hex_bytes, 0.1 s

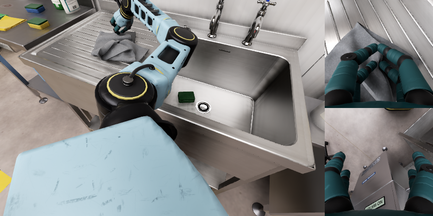R 426 267 -177, 0 100 0, -34 0 94, 112, tips 19 -66 131, 19 66 131, -19 66 131, -19 -66 131. L -223 352 769, -50 71 50, 75 8 65, 0, tips 19 4 133, 19 -8 133, -19 -11 133, -19 9 132. Camera 1300, 0 80 59, 100 0 0

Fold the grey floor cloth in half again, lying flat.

8008008008008008000008008008008008008008008008008008008008407C87C87EA7F07EDFFF8007CD7D880084F7CF80085B7CC8007A47CB
